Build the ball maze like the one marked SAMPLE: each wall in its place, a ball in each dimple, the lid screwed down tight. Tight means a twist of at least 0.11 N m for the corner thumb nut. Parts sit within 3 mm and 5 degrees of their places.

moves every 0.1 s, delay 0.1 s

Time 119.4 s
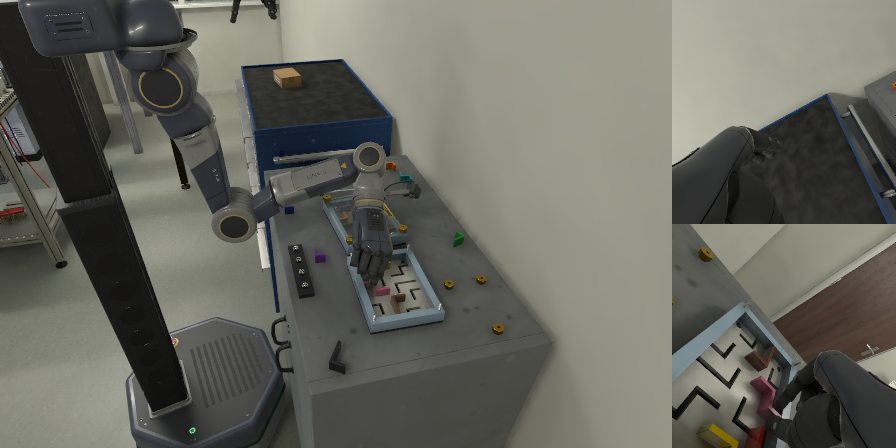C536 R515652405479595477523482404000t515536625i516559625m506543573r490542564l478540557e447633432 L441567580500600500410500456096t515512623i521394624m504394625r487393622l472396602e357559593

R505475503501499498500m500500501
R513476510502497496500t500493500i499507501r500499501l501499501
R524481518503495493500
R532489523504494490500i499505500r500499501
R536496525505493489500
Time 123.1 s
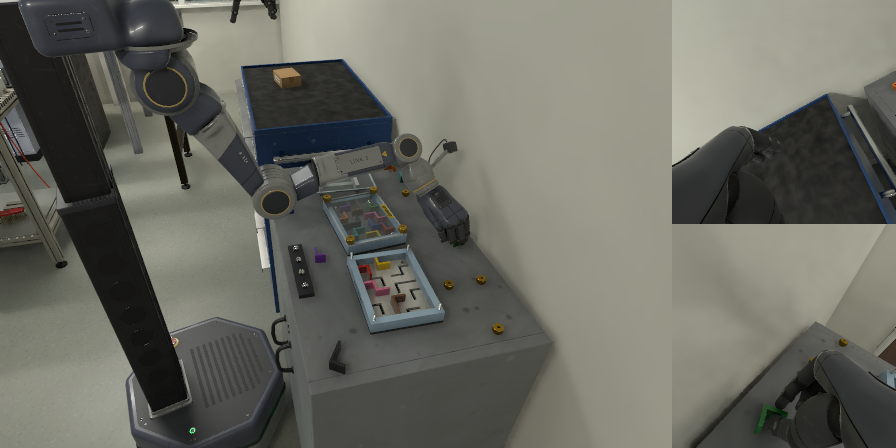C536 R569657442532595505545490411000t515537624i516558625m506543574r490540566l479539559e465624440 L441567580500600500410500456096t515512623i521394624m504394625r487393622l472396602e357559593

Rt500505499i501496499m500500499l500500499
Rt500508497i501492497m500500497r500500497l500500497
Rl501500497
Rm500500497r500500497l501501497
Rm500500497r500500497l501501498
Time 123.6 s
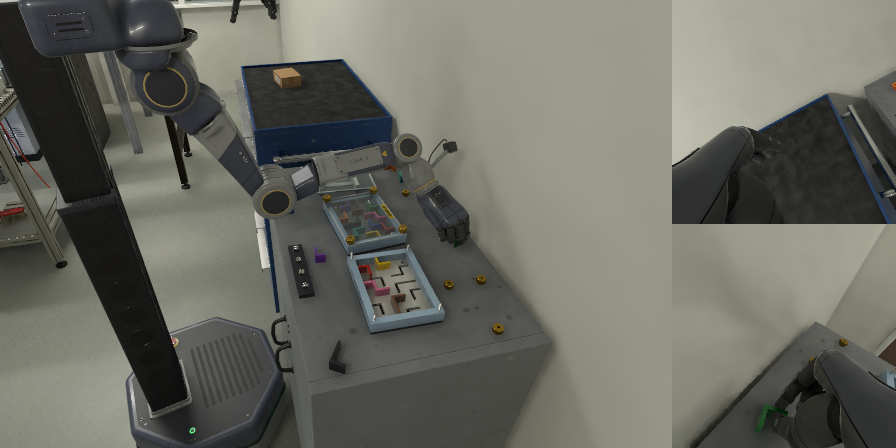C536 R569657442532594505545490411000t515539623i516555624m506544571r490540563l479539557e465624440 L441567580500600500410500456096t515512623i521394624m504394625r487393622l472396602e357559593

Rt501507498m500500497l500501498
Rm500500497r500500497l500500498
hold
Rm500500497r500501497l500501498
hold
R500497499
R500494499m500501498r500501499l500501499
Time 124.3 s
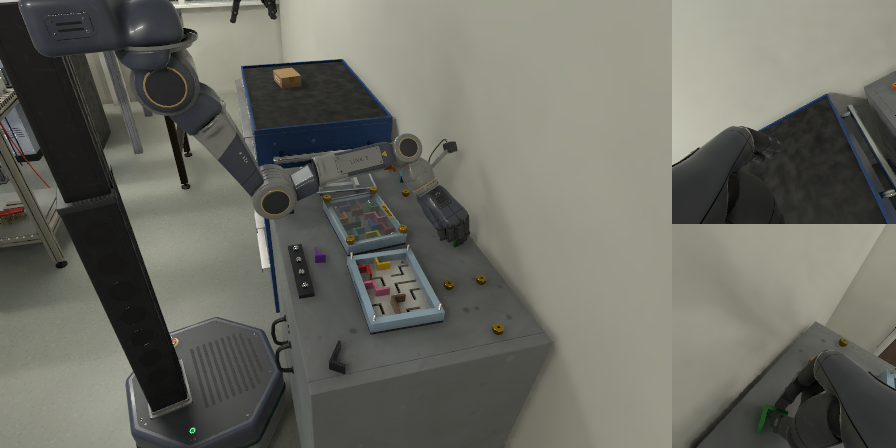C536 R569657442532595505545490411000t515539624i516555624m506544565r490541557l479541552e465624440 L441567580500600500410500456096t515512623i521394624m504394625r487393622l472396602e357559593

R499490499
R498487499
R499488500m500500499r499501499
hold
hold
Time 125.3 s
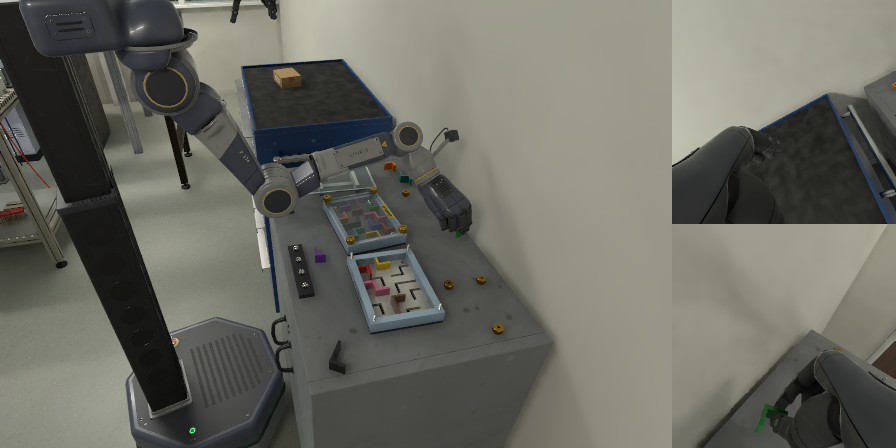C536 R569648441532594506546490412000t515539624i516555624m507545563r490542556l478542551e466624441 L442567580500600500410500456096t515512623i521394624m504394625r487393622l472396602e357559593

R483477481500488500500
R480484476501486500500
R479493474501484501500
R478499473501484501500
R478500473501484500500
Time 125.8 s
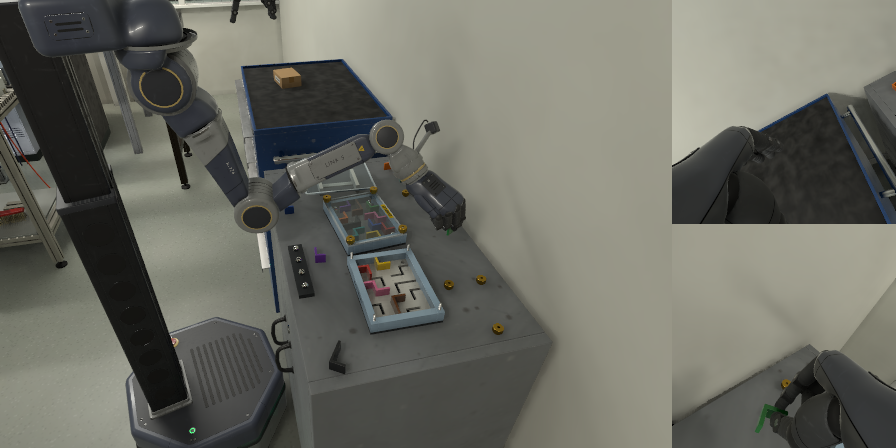C536 R558640429528595515569491428000t515539624i516555624m507545563r490542556l478542551e455630433 L441567580500600500410500456096t515512623i521394624m504394625r487393622l472396602e357559593

R478499474500484500500
R478499475500484500500
R478500475500483501500
R477500474500483501500
R478500473501483500500
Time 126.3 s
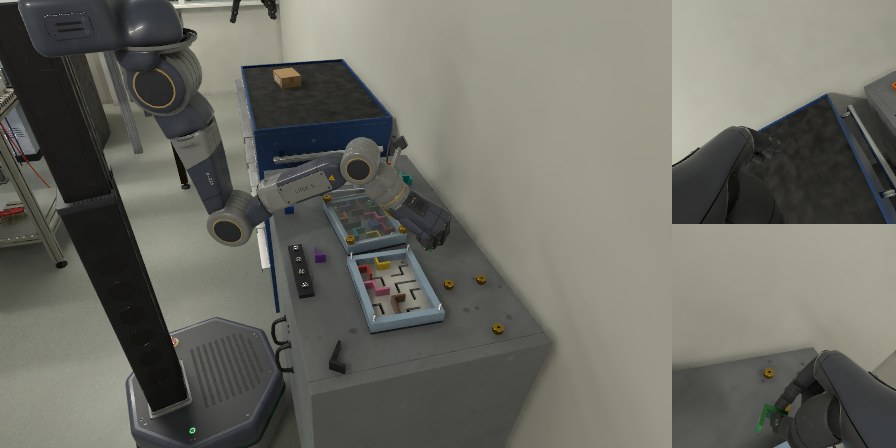C536 R545640416522595523588492453000t515539624i516555624m507545563r490542556l478542551e445633428 L441567580500600500410500456096t515512623i521394624m504394625r487393622l472396602e357559593

R478501473501483501500
R478501474500484501500
R478500475500484501500
R478499475500483501500t502508498i501493498r500501500
R478498475500483501500
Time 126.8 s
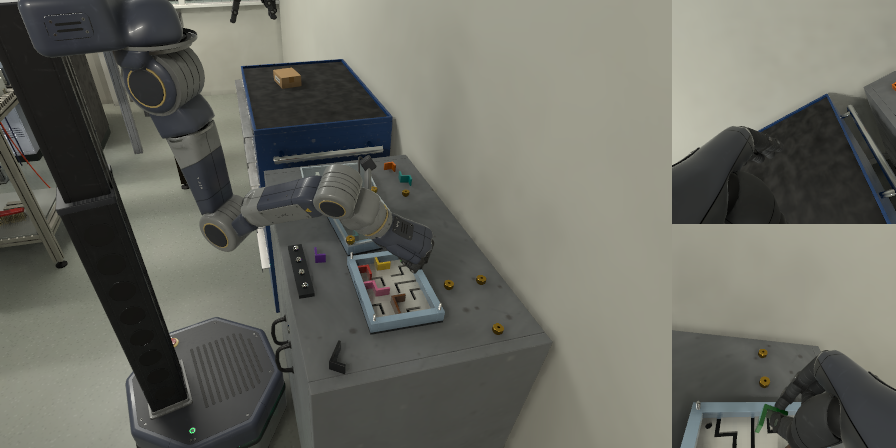C536 R534640403513595529598493479000t515539624i516555624m507545563r490542556l478542551e444634425 L441567580500600500410500456096t515512623i521394624m504394625r487393622l472396602e357559593

R478500474501484501500
R479504475501484501500
R482510479500486500500
R486515484500489500500
R491515491
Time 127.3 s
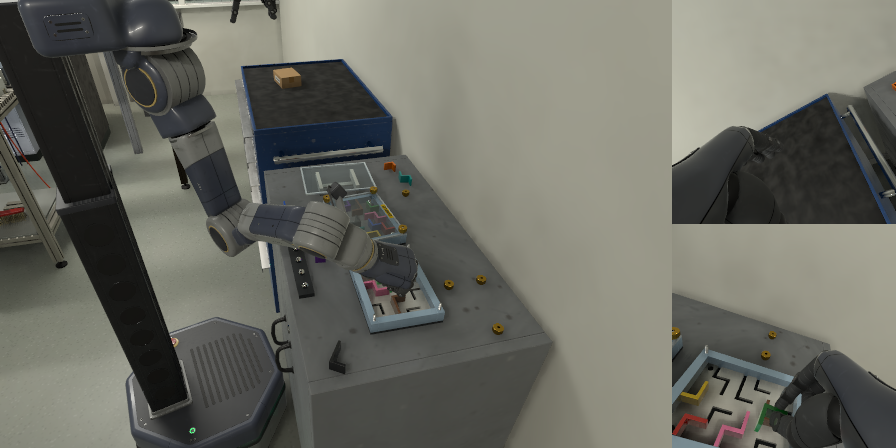C536 R523643391504595532600493507000t516540624i516555625m507545563r490543556l478542551e449632419 L441567580500600500410500456096t515512623i521394624m504394625r487393622l472396602e357559593

R496512496
R499507499
hold
hold
R500503500499498501500
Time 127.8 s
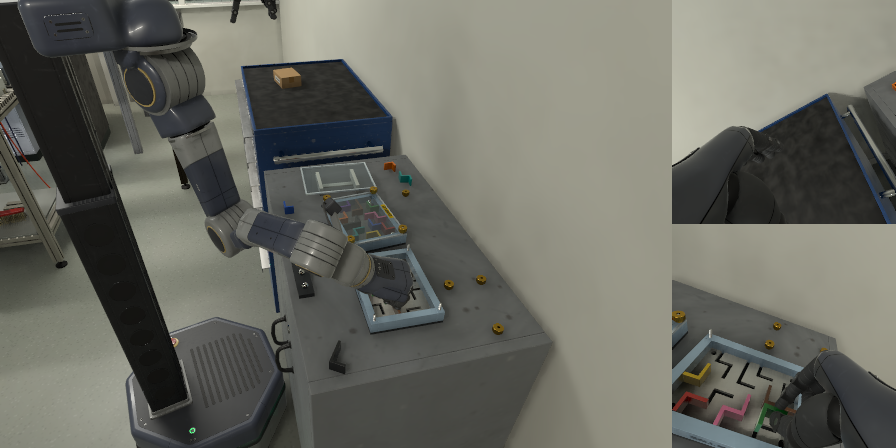C536 R522647389502595532599494510000t516540624i516555625m507545563r490543556l478542551e449632419 L441567580500600500410500456096t515512623i521394624m504394625r487393622l472396602e357559593

R500507499499497502500
R499508499
R499508499
R499508499
R498508499
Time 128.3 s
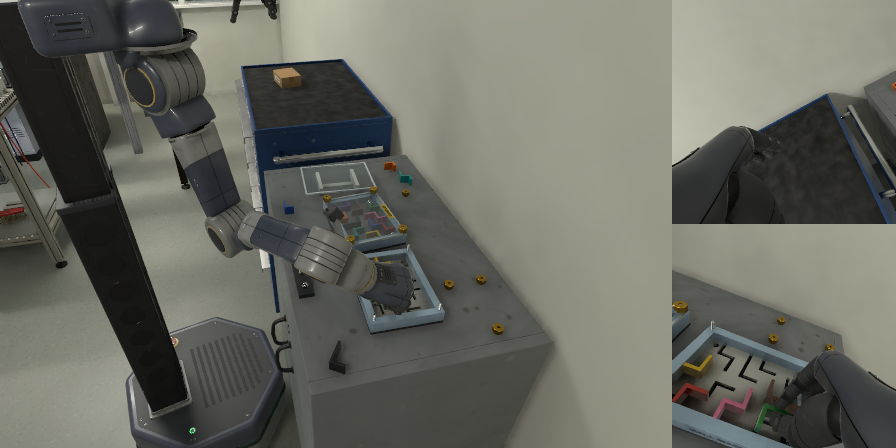C536 R522652389500595531599496513000t516540624i516555625m507545563r490543556l478542551e448632419 L441567580500600500410500456096t515512623i521394624m504394625r487393622l472396602e357559593

R498506499
R499503499
R499501499
hold
hold
R499499500500499499500
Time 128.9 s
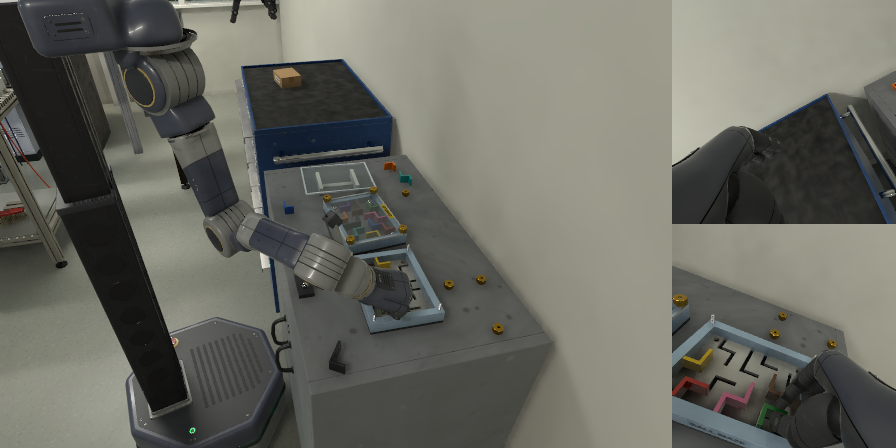C536 R522654389500595531599496513000t516540624i516555625m507545563r490543556l478542551e448632419 L441567580500600500410500456096t515512623i521394624m504394625r487393622l472396602e357559593

R498499500
R498499499
R499499499501500500500
R499500499
R499501499
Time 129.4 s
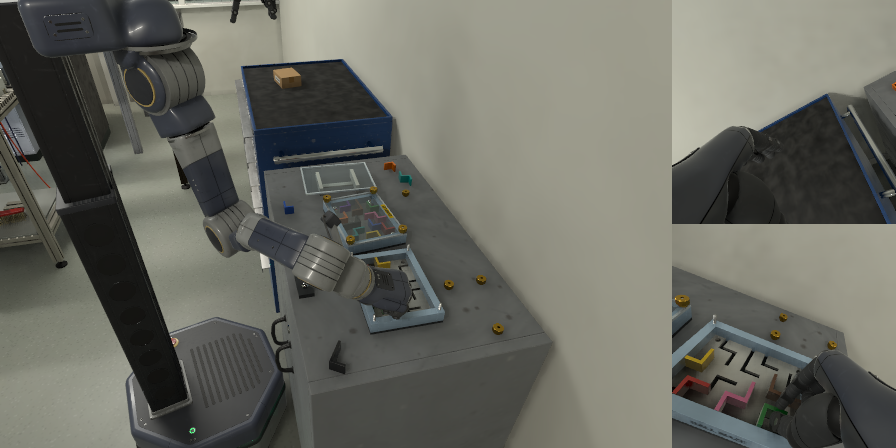C536 R521653389500595532599495514000t516540624i516555625m507545563r490543556l478542551e448632419 L441567580500600500410500456096t515512623i521394624m504394625r487393622l472396602e357559593

R500502500
hold
hold
hold
R499500500500500499500
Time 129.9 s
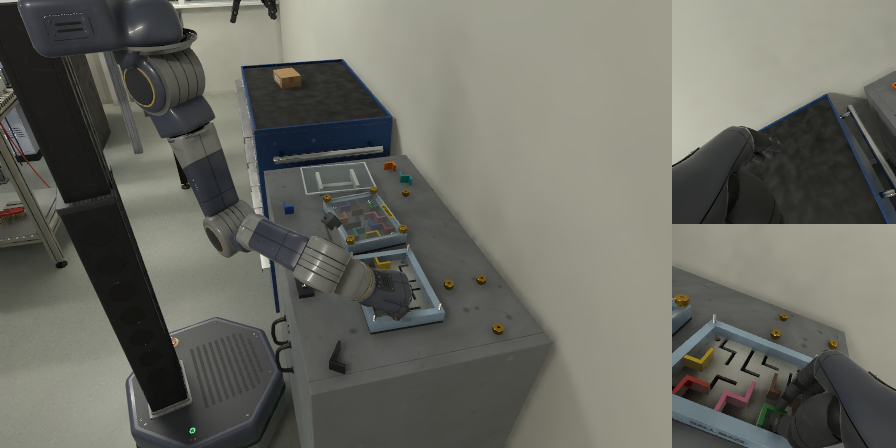C536 R522654389500595532599495514000t516540624i516555625m507545563r490543556l478542551e448632419 L441567580500600500410500456096t515512623i521394624m504394625r487393622l472396602e357559593

R498499500500501499500
R498500499
R499501499
R499501500
R499501500
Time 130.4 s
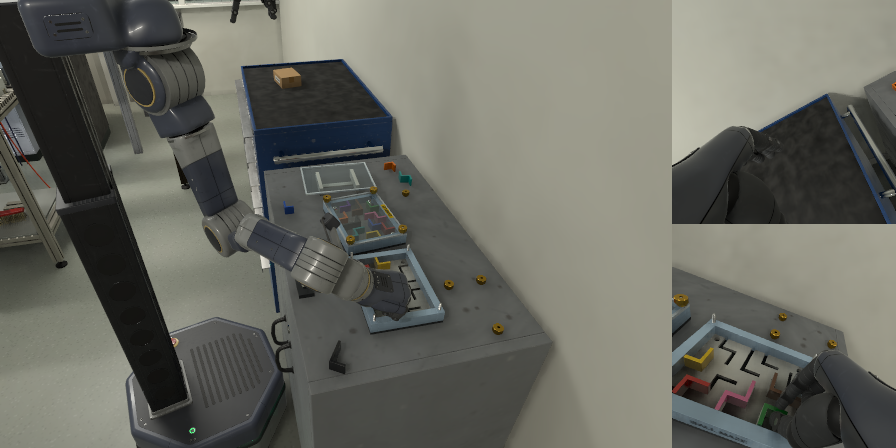C536 R521654389501595532599494513000t516540624i516555625m507545563r490543556l478542551e447632419 L441567580500600500410500456096t515512623i521394624m504394625r487393622l472396602e357559593

hold
hold
hold
R499501500
hold
hold
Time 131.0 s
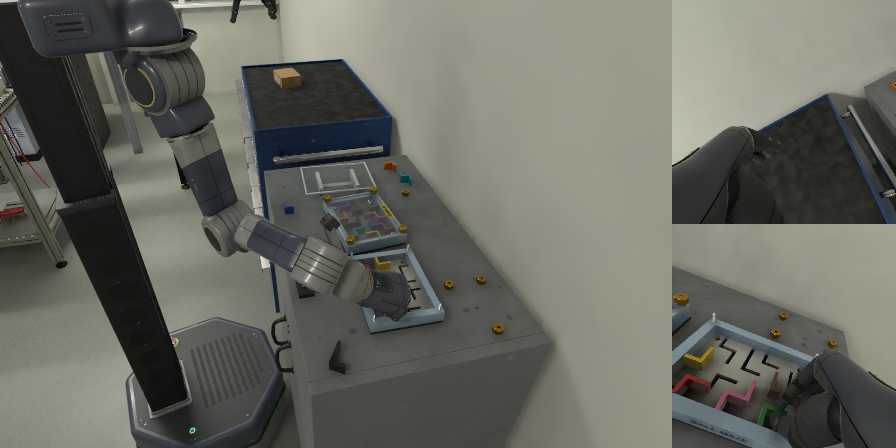C536 R521655389501595532599494513000t516540624i516555625m507545563r490543556l478542551e447633420 L441567580500600500410500456096t515512623i521394624m504394625r487393622l472396602e357559593

hold
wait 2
R499501500
hold
hold
Rt501505498i501494498
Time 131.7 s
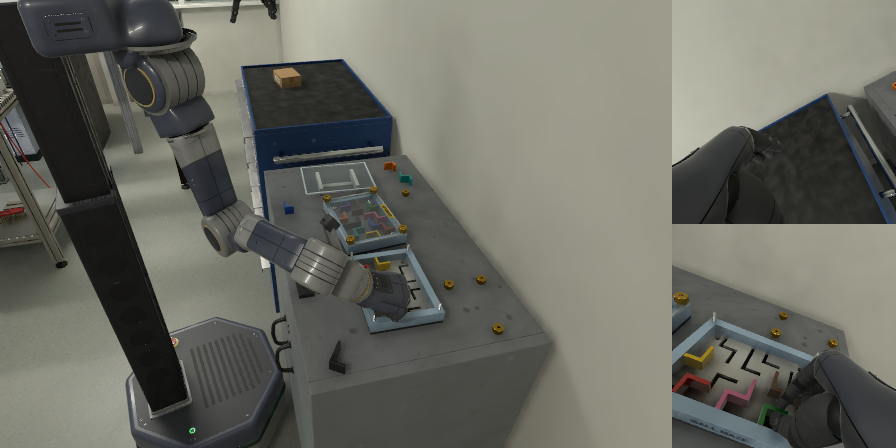C536 R521655389501595532599494513000t516540624i516555625m507545563r490543556l478542551e447633420 L441567580500600500410500456096t515512623i521394624m504394625r487393622l472396602e357559593

Rt500502499i500498499
Rt500499500i500501500
Rt500499500
Ri500501500
hold
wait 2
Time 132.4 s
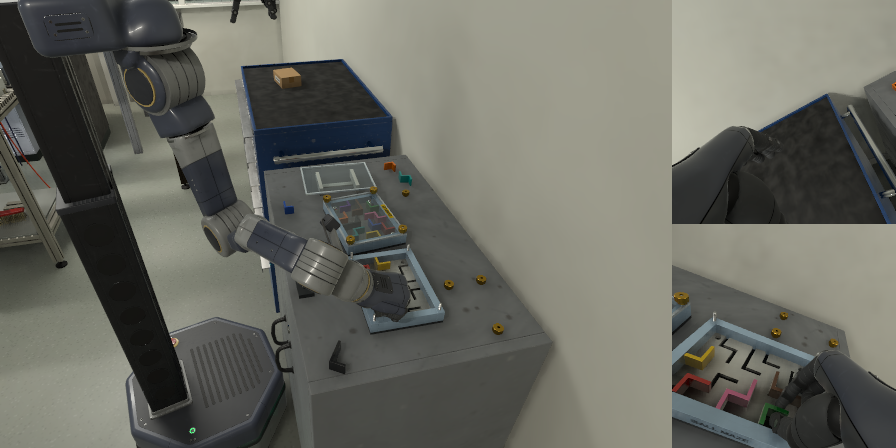C536 R521655389501595532599494513000t515539624i516557625m507545563r490543556l478542551e447633420 L441567580500600500410500456096t515512623i521394624m504394625r487393622l472396602e357559593

R500496500
R500491500
R500486500
R499483501
R500480507
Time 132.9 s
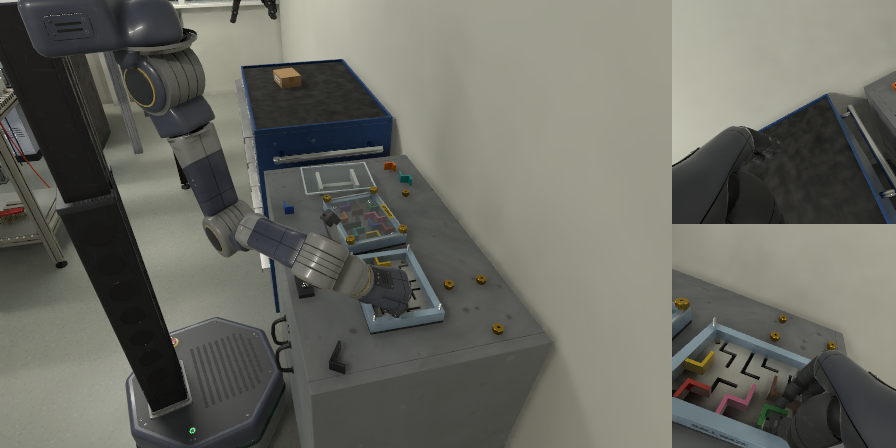C536 R521651390501595532599494513000t515538624i516557625m507545563r490543556l478542551e448632419 L441567580500600500410500456096t515512623i521394624m504394625r487393622l472396602e357559593

R501478515499499499500t500496500i499504500
R503480527498499499500t500491500i499508500m500498503r500498503l501498502
R504484537498499500500m500497505r500497504l500499503
R506489544498499500500m500500506r500498507l501498506
R507493547498499499500t500497501m500500504
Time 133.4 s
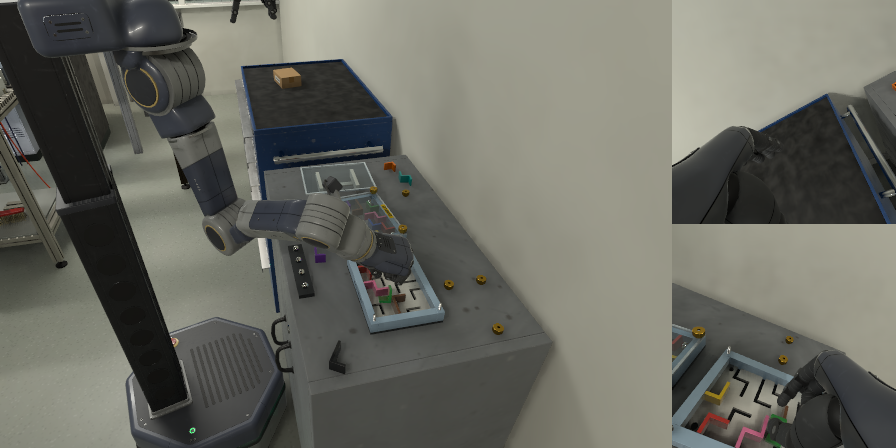C536 R523642401502596529599494514007t515531624i515564625m507543566r490541559l478540553e446633422 L441567580500600500410500456096t515512623i521394624m504394625r487393622l472396602e357559593

R506497547497499499500r500500504l500500503
R505499547497499499500m500500502l500500502
R506499547498499499500m500500502r500500502l500500502
R507499547498499499500m500500502
R507499548497499499500m500500502
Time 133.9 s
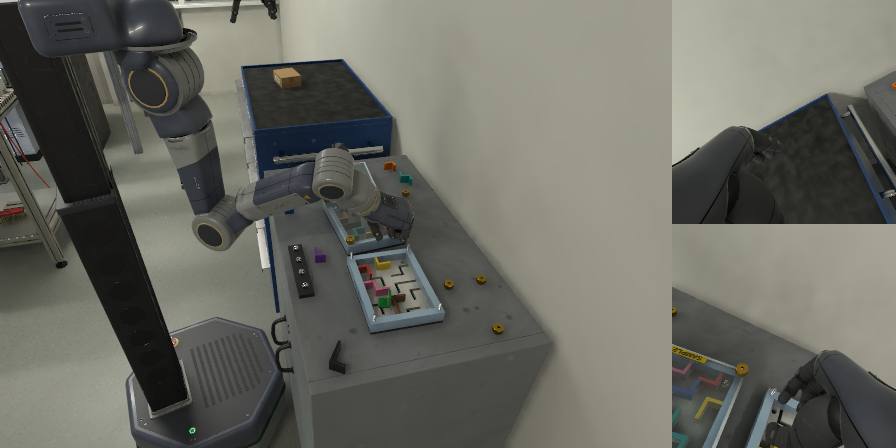C536 R527640430502597524598494517011t515528625i515565625m507543571r490540565l479539559e439635427 L441567580500600500410500456096t515512623i521394624m504394625r487393622l472396602e357559593

R507500548497499499500m500500502
R507500547497499499500m499500502
R506500546497499499500m499501502
R506500546497499498500
R506499547498499498500m500501501e513497502
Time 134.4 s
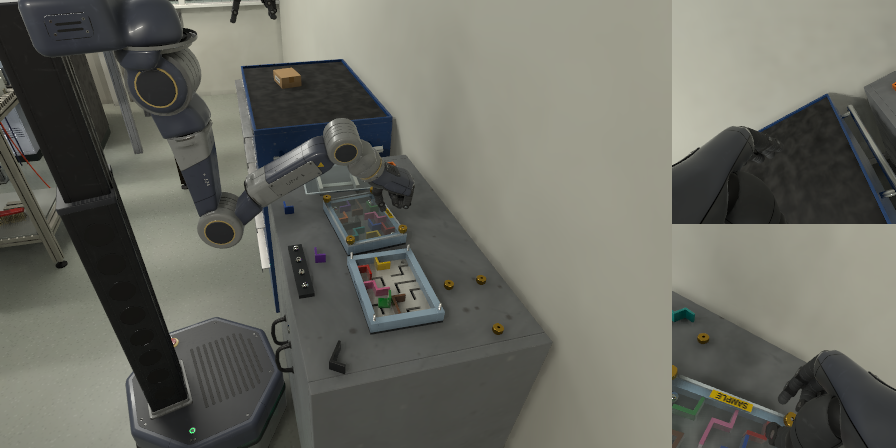C536 R531640454503598518598494519011t515528625i515565625m506543573r490540566l479539559e441634429 L441567580500600500410500456096t515512623i521394624m504394625r487393622l472396602e357559593

R505499547498499499500
R505500546497499499500
R506500547497499499500
R506500548497499499500
R506499549497499499500
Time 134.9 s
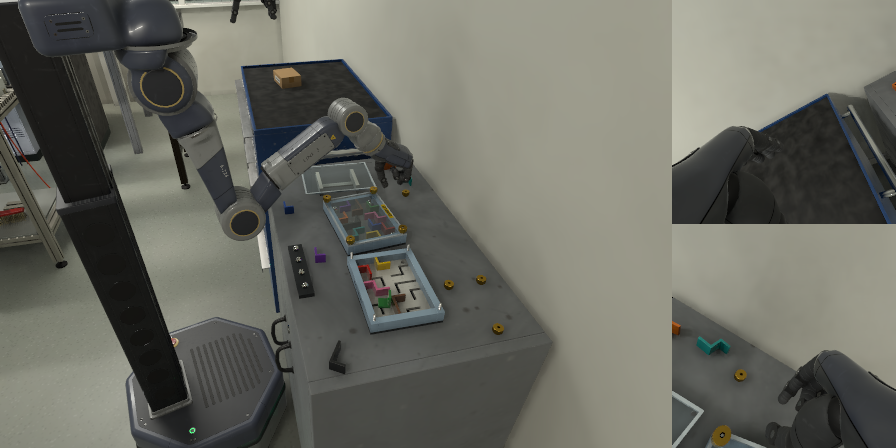C536 R535640483505599512597493521011t515528625i515566625m506544574r490540566l479539559e452631435 L441567580500600500410500456096t515512623i521394624m504394625r487393622l472396602e357559593

R506499549498499499500
R506499547498499498500
R505499545497499498500
R506501546498499499500
R506504546498499499500
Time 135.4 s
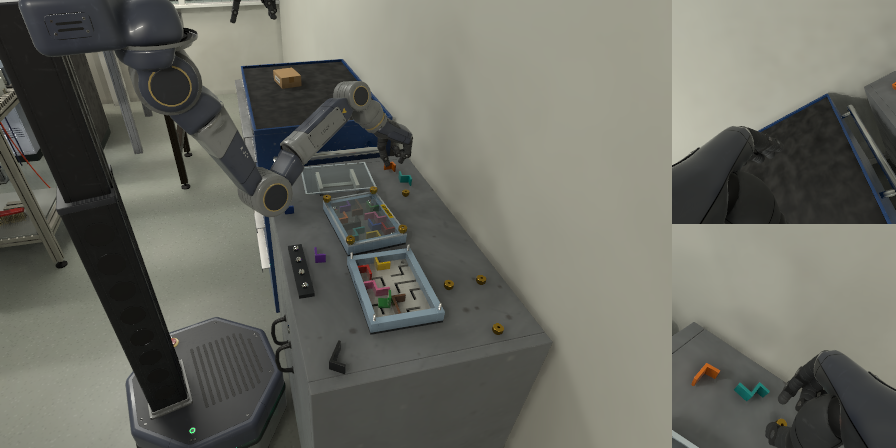C536 R539640509506600506597492524011t515528625i515566625m506544574r490540566l479539559e464623447 L441567580500600500410500456096t515512623i521394624m504394625r487393622l472396602e357559593

R505509543498499499500
R504513537498499499500
R503518525
R502521514500500499500
R500519505
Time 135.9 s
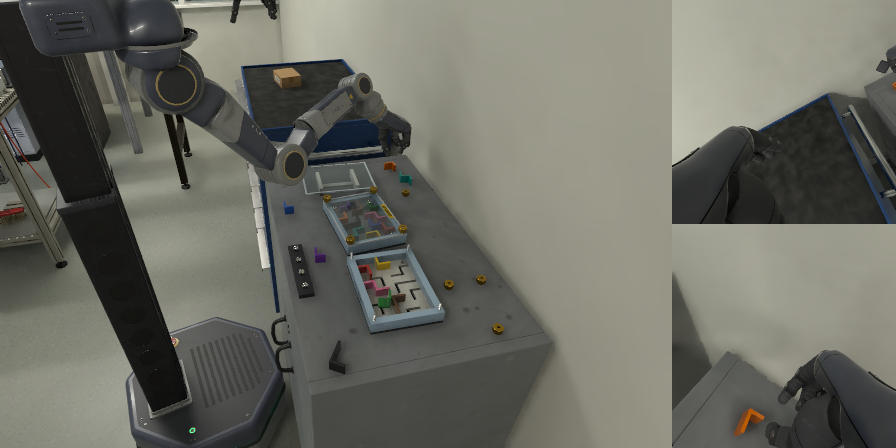C536 R542648529507600502596493525011t515528625i515566625m506544574r490540566l479539559e469616458 L441567580500600500410500456096t515512623i521394624m504394625r487393622l472396602e357559593

R500512500
R500506498
R499502498
hold
hold
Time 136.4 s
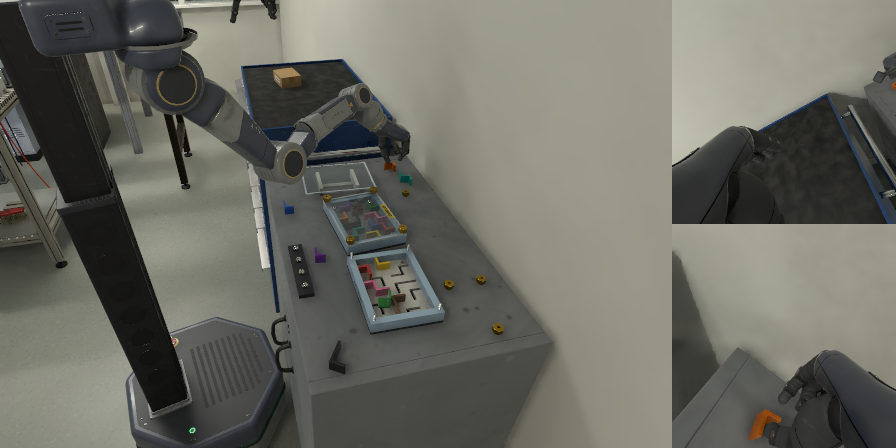C536 R542653530508600503596492525011t515528625i515565625m506544574r490540566l479539559e468616458 L441567580500600500410500456096t515512623i521394624m504394625r487393622l472396602e357559593

hold
hold
R500499497
hold
R500499497
hold
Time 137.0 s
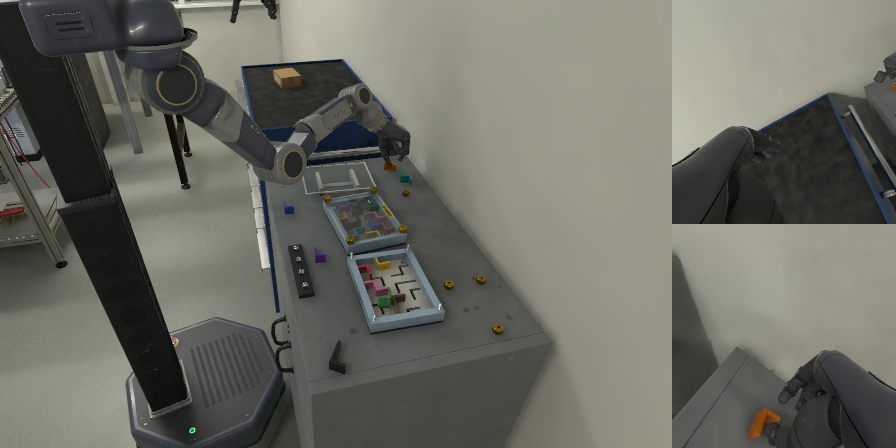C536 R542653530508600503596492525011t515528625i515565625m506544574r490540566l479539559e468617457 L441567580500600500410500456096t515512623i521394624m504394625r487393622l472396602e357559593

hold
hold
R500503498
R500507498
R500509497499500500500
R500508497
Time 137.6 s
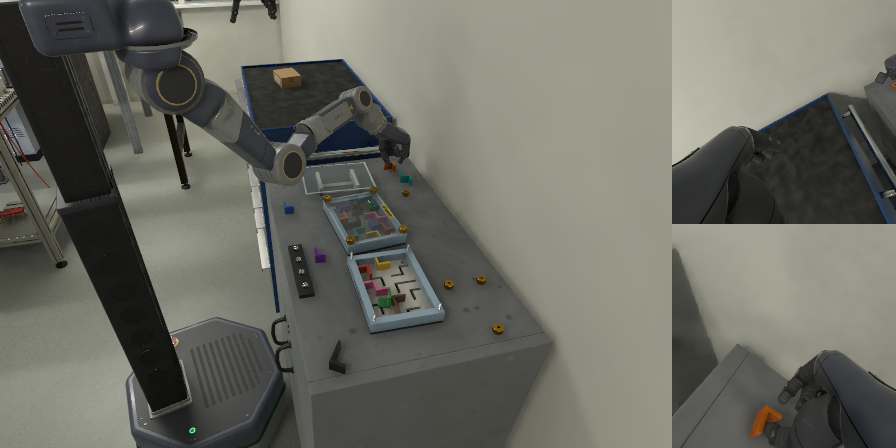C536 R542655529508600502596492525011t515528625i515566625m506544574r490540566l479539559e468617457 L441567580500600500410500456096t515512623i521394624m504394625r487393622l472396602e357559593

hold
R499501499
hold
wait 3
Rt500506500i500497501
hold
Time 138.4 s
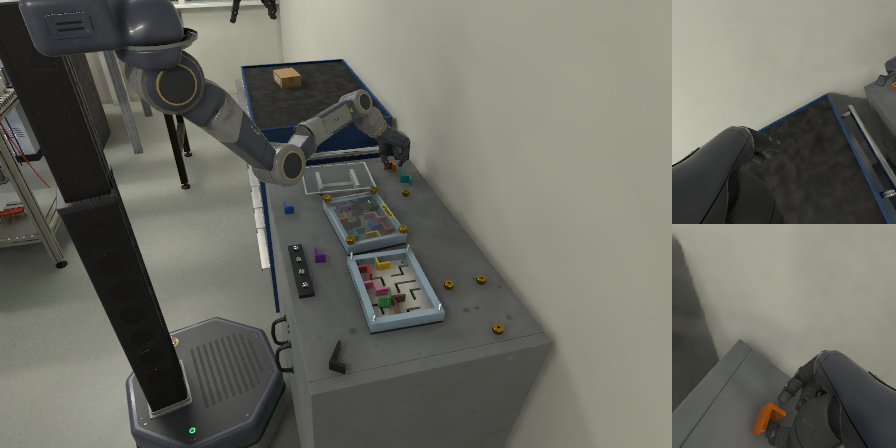C536 R542657529508600502596492525011t515528625i515565625m506544574r490540566l479539559e467617457 L441567580500600500410500456096t515512623i521394624m504394625r487393622l472396602e357559593

Rt500506499i500496500
Rt500506500i501493500
hold
Rt499500500i500497500
Rt500506498i501493498m500500499r500500499l500500499
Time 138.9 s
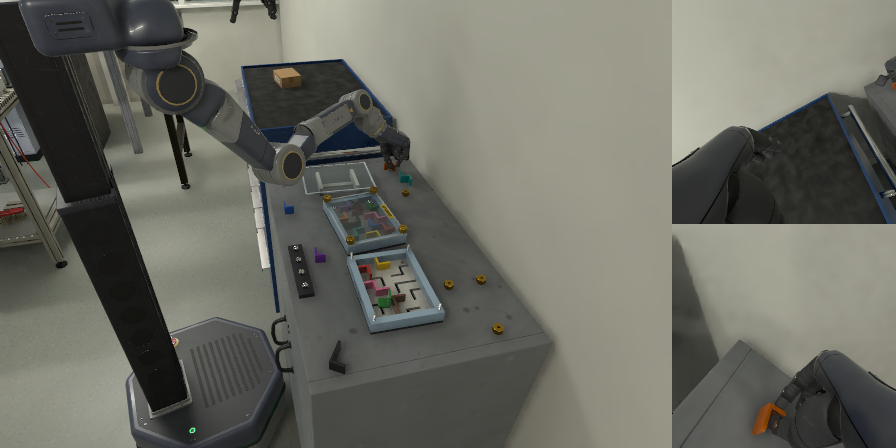C536 R542657529508600502596492525000t515537625i516557626m506544574r490540566l479539559e467617457 L441567580500600500410500456096t515512623i521394624m504394625r487393622l472396602e357559593

Rt500501500i500498500m500499500r500500501l500499500
Rm500500501
Rt500502499i500497499m500500501r500500501
Rt501506497i501493497m500500497r500500497l500501498
Rt501504498i501495498l501500497
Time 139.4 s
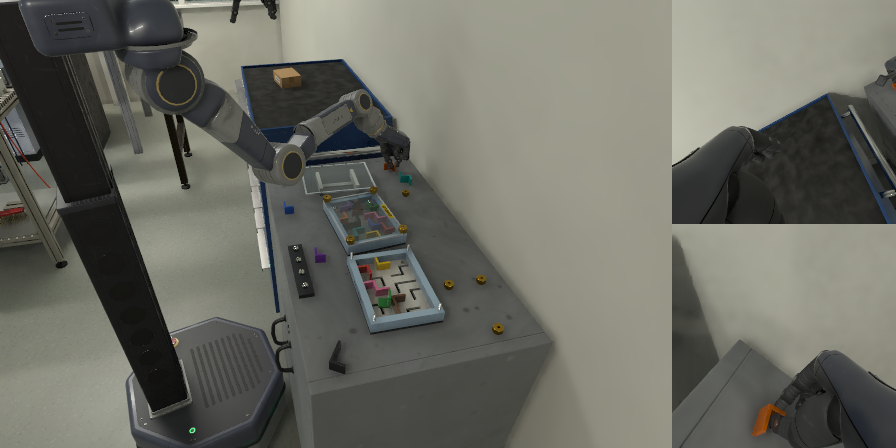C536 R542657529508600502596492525000t515538624i516555625m506543574r490540566l479539559e467617457 L441567580500600500410500456096t515512623i521394624m504394625r487393622l472396602e357559593

Rt500504499m500500497r500500497l501500497
R500497498t501508498i501493498m500500497r500500497l501501498
R500494498t501510497i501491497m500500497r500500497l500500498
R500490499m500500497r500500497l500500498
R499487499t500507498i501493498m500500497r500501497l500500498
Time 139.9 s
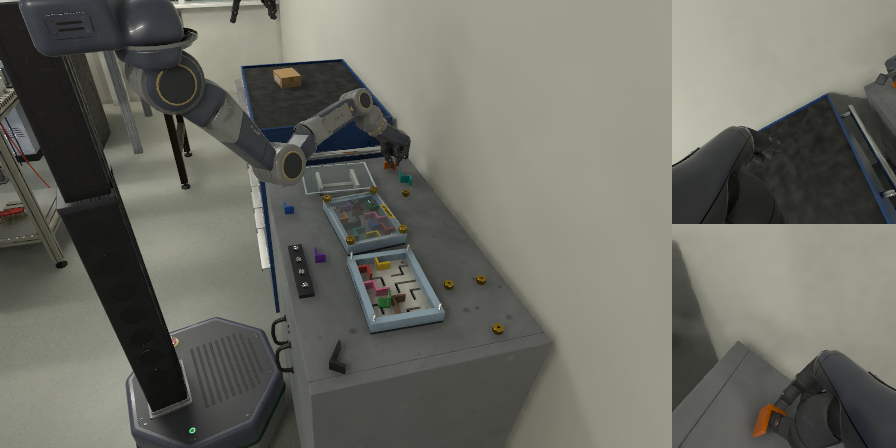C536 R542654529508600502596492525000t515539624i516554625m506543569r490540561l479539555e468617457 L441567580500600500410500456096t515512623i521394624m504394625r487393622l472396602e357559593

R499482496500499500500t501505498i501495498m500500497l500501498
R500477491500497500500t501504499i501496499
R499475483500494500500t501503499i501497499m500501499r500501500l500501500
R497477472500491500500i500497499m500500501l500500501
R498482460500488500500i500497499m500500502r500500502l500500502
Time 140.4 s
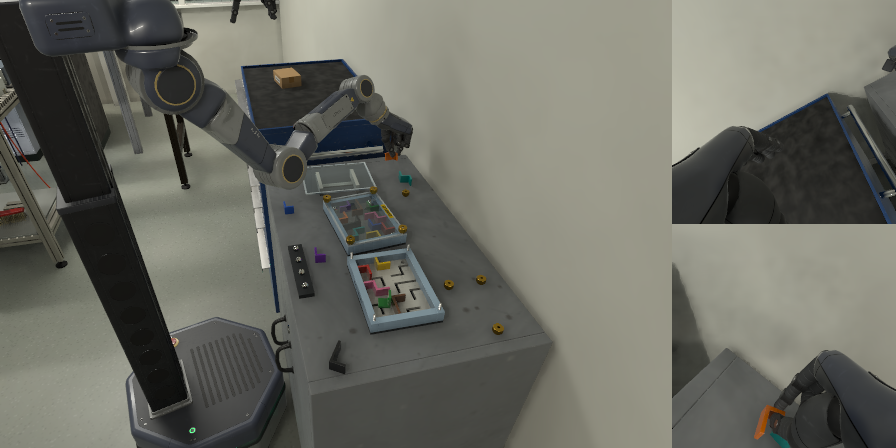C536 R542644524508600502595492532000t515538624i517555626m506544566r490541559l479540553e468618455 L441567580500600500410500456096t515512623i521394624m504394625r487393622l472396602e357559593

R500490452500485500500t501503499i500498499m500500503
R500495449500483500500r500500502l501500502
R499497449500483501500r500500501
R499499450500483501500t501505499i501495499
R500499449500483500500t501507499i501492498m500500498r500500499l500500499
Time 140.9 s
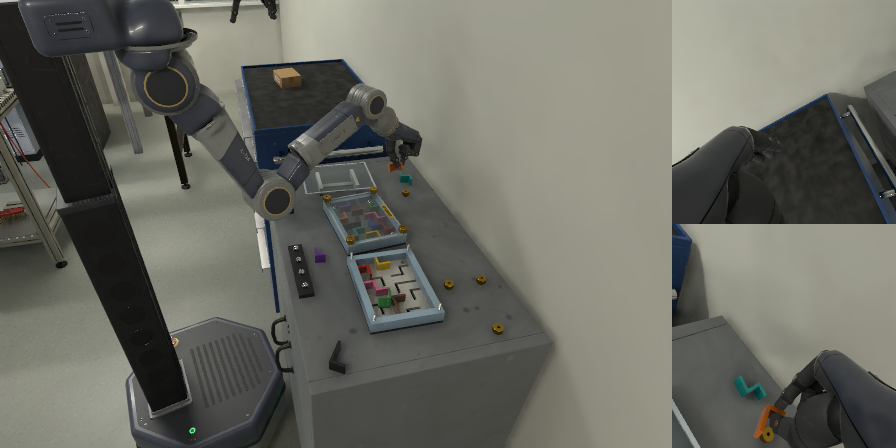C536 R542640496507600505579492560000t515539624i516555625m506544569r490541561l479540556e462626437 L441567580500600500410500456096t515512623i521394624m504394625r487393622l472396602e357559593

R499499448500483500500t501507498m500500497r500500497l500500498
R499500448500483500500t501506498i501494498e499502478
R499500449500483500500t501504498i501496498r500501498
R499499450500483500500t500503499i500497499m500500501r500501500
R499499451500483500500t500502499i500498499m500500502r500500502l500500501
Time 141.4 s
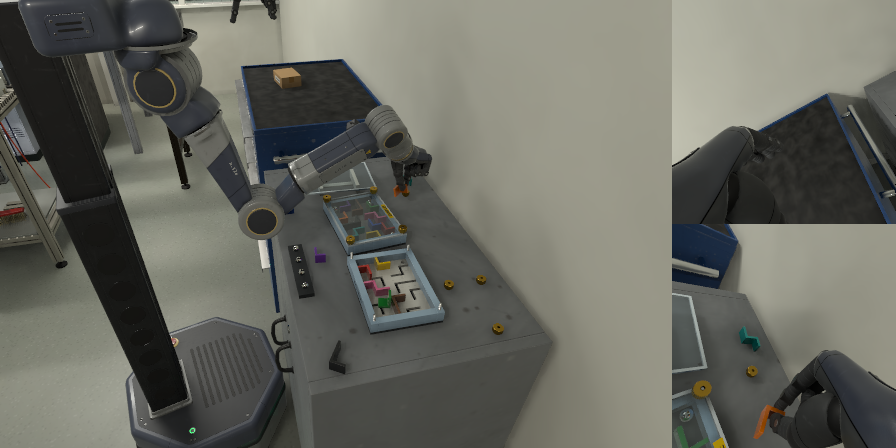C536 R541640471506600507559491580000t515538624i516555625m506544566r490542559l479540554e461628427 L441567580500600500410500456096t515512623i521394624m504394625r487393622l472396602e357559593

R500500450500483500500l500500502
R500501449500483501500m500500502r500499502
R499500450500483501500t501504499i501496499
R497499451500483500500t501507498i501494498m500499500
R497499450499483500500t501508498i501493498m500500498r500501498l500500498
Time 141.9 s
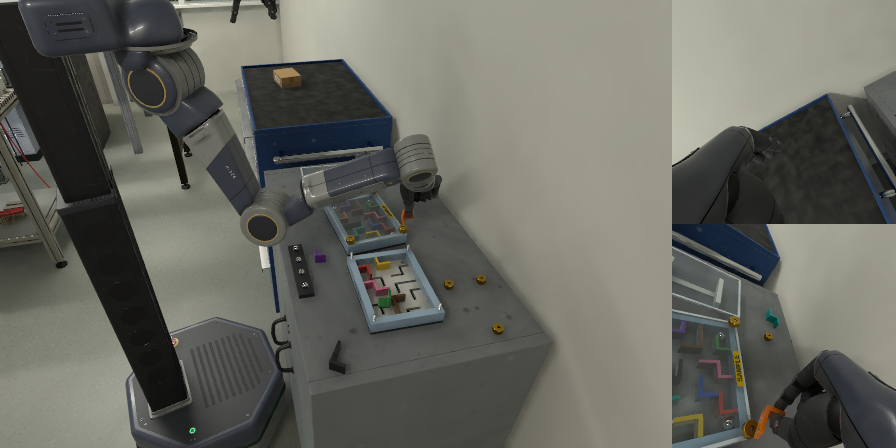C536 R541640444503600509530491595000t515538624i516555625m506544569r490541561l479540556e466624418 L441567580500600500410500456096t515512623i521394624m504394625r487393622l472396602e357559593

R498499450499483500500t501507498m500500497r500500497
R498499451500483500500t501506499m500500497r500500497l500501498
R498501452500484500500t501504499i501495498m500500498r500501498
R499503452500484500500t501503499i501497499m500501500r500501500
R499506457500486500500t500503499i500498499m500500502r500500502l501499501
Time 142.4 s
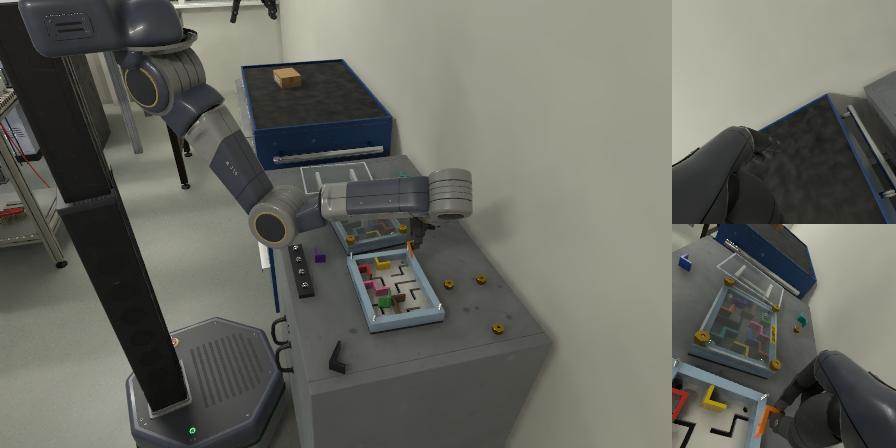C536 R540640414500600510496490599000t515538624i516555625m506544566r490542558l478541553e476613403 L441567580500600500410500456096t515512623i521394624m504394625r487393622l472396602e357559593

R499511465499489500500t500502499m500500503r500499503l501499502
R499514478499492500500i500498500m500499503r500499503l500499503
R499513491m500500503
R499509498t501504499i501496499m500500501l500500501
Rt501503500
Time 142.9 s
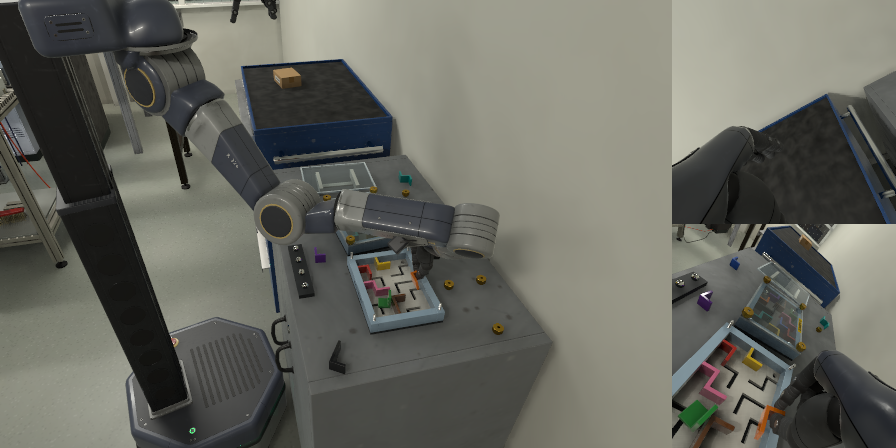C536 R540647404499600509484490598000t515538624i516555626m506544570r490541562l478540556e478607398 L442567580500600500410500456096t515512623i521394624m504394625r487393622l472396602e357559593

Rt500502500i500498499
Rm500500501r500500501
Rt500502499i500499499l500500501
Rm500500502r500500501
R499500501t500501500i500499500r500500501
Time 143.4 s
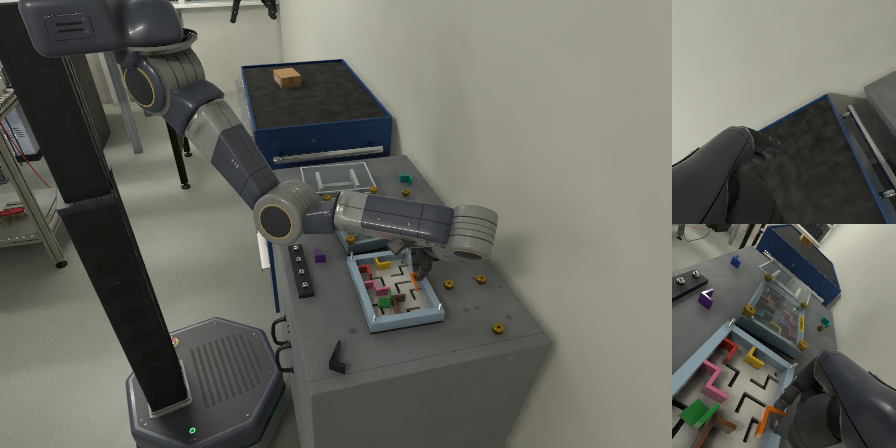C536 R540647404499600509484491598000t515538624i516555625m506544571r490541563l479540557e478607398 L442567580500600500410500456096t515512623i521394624m504394625r487393622l472396602e357559593

R499500502t501503499i501497499
R499499502t501506498i501494498m500500499r500500499
Rt501504499i501495499m500500498r500500498l500500499
Ri500496499m500500497
Rt501504499l500500498
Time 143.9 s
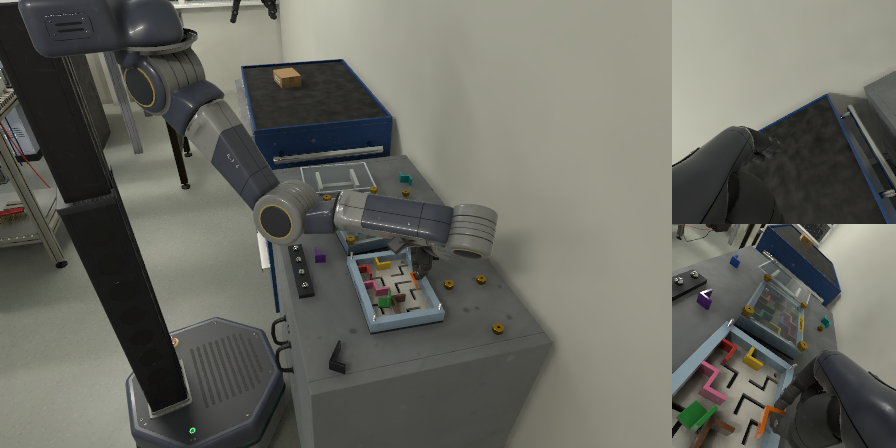C536 R540647404499600509484491598000t515538624i516555626m506544570r490541562l478540557e478608399 L442567580500600500410500456096t515512623i521394624m504394625r487393622l472396602e357559593

Rt500503499i500497499
R497500498497502499500t500502499i500498499l501500500
R496502497495505499500i500499500m500500501r500500501
R497505498496504499500m500500502l500500502
R499507499r500500502
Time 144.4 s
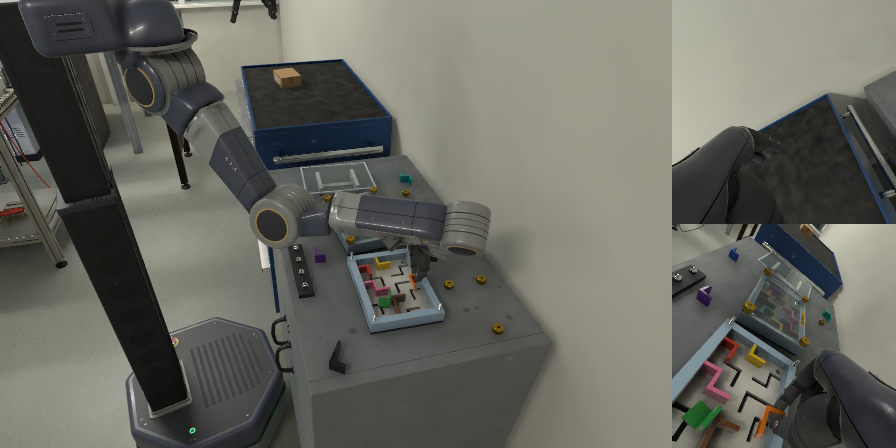C536 R539648403500600504489496599000t515538624i516556626m506544570r490541562l479540556e476610399 L441567580500600500410500456096t515512623i521394624m504394625r487393622l472396602e357559593

R500508500
R500507500t500501500m500500501
R500505500
R500503500m500500501
R499501500i500499499m500500501r500500501l501499501
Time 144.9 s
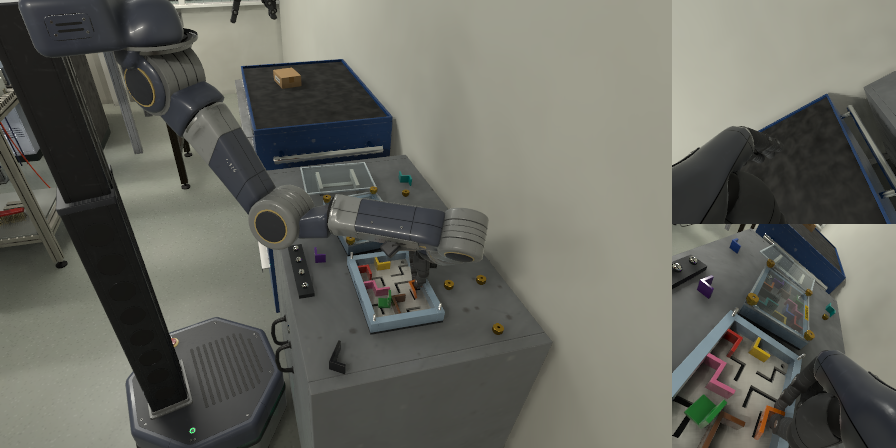C536 R540652403500600504489496599000t515537624i516555626m506544571r490541564l478540557e476611399 L442567580500600500410500456096t515512623i521394624m504394625r487393622l472396602e357559593

hold
Rm500500501
hold
Rt501504499i501496499r500500499
Rt501505499i501495499m500500498r500500498l500501498
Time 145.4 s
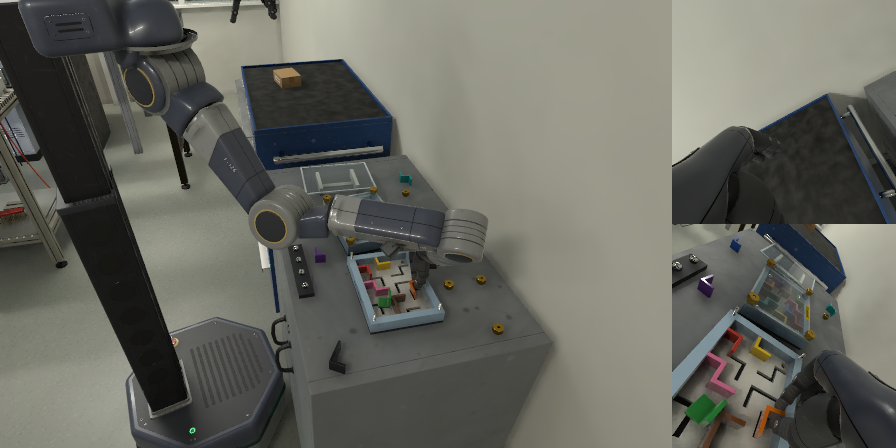C536 R539652403500600504489496599000t515538624i516555625m506544572r490541564l479539558e476611399 L442567580500600500410500456096t515512623i521394624m504394625r487393622l472396602e357559593

Rm500500497r500500497
R498500501499499500500m500500497l500500498
R498500501498499500500t500503499i500497499l500500499
Rt500502499i500498499
Rm500500501r499500501
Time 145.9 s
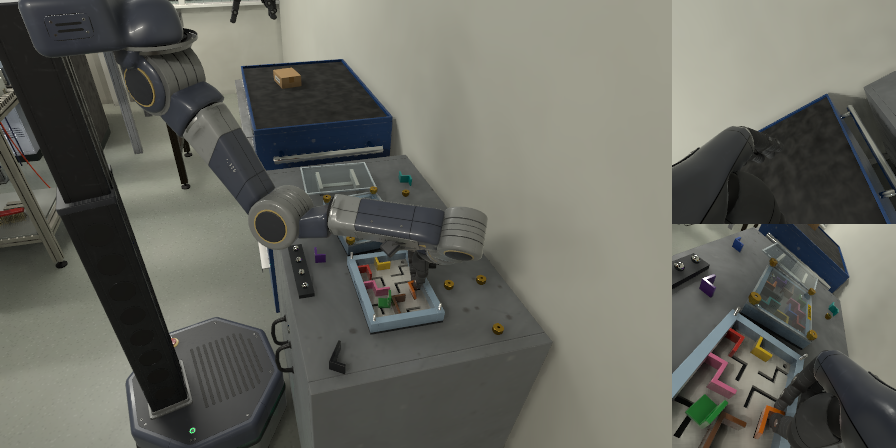C536 R539652404500600502488498599000t515538624i516555626m507544569r491541561l479540556e475611400 L442567580500600500410500456096t515512623i521394624m504394625r487393622l472396602e357559593

R499500500t500501500i500499500l500500501
R499501500m500500502r500500502
R499502500t500502499i500498499l500500501
R499502499
Rt500501499l500500501
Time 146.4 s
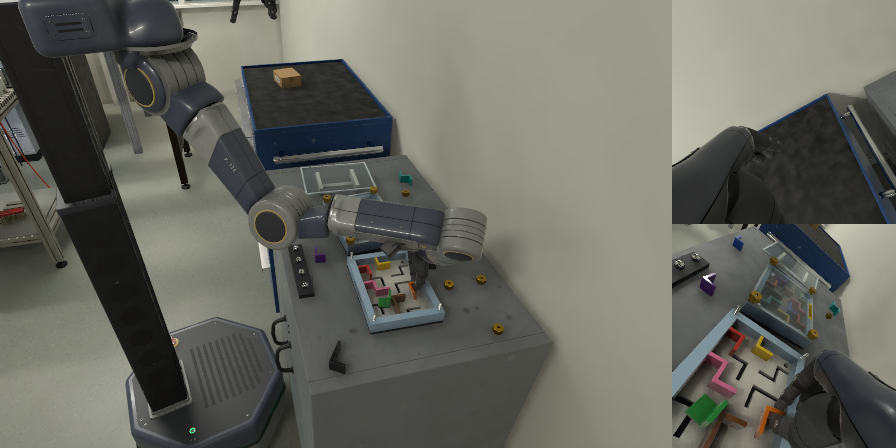C536 R539653404500600502488498599000t515538624i516555625m507544571r490541563l479540557e475611400 L442567580500600500410500456096t515512623i521394624m504394625r487393622l472396602e357559593

Rt500503500
Rt501507498i501494498m500500499r500500499l501500500
Rt501510497i501491497m500500497r500500497l500500498
Rt501507498i501493498l501500498
R500500501498500499500t501505498i501494498m500500497r500500497l500500498
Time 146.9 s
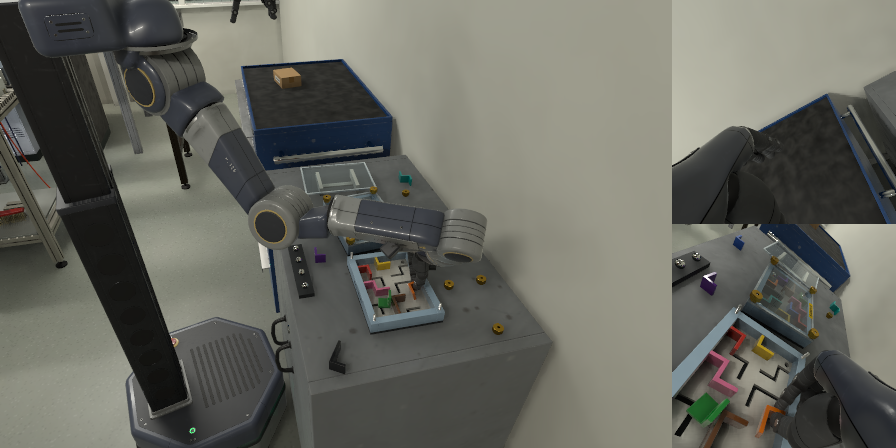C536 R539653404500600502488498599000t515539624i516555625m507544569r490541562l479540556e475611400 L442567580500600500410500456096t515512623i521394624m504394625r487393622l472396602e357559593

R501501501497500499500t501504499m500500497r500501498l500501498
Rt501503499i501496499m500500498
R501501500i500497499
R501502500m500500501r500500501
R501501500t500503499i500498499m500500502l500499501
